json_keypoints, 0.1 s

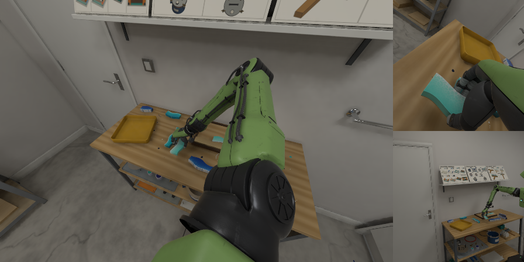R 427 -414 930, 0 1 -100, 98 18 0, 38, tips 15 21 124, 23 74 125, 6 73 125, -10 43 56. Base. Head -57 46. Camera 94 -68 1531, 38 -59 -72, -84 -54 0
{"arm": {"points": [426.9, -414.8, 1049.6, 398.3, -419.3, 929.6, 455.1, -408.9, 929.5], "thumb": [14.7, 20.9, 124.2], "index": [23.3, 73.9, 125.3], "middle": [5.9, 73.5, 125.0], "ring": [-9.9, 43.0, 55.7]}, "base": [0.0, 0.0, 0.000], "head": [-1.000, 0.800]}

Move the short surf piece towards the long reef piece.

{"arm": {"points": [427.2, -414.9, 1020.1, 406.0, -417.9, 900.1, 448.2, -410.2, 900.1], "thumb": [18.0, 58.9, 110.2], "index": [22.2, 53.4, 120.2], "middle": [6.0, 54.9, 118.8], "ring": [-9.9, 42.1, 56.3]}, "base": [0.2, 0.0, 0.000]}
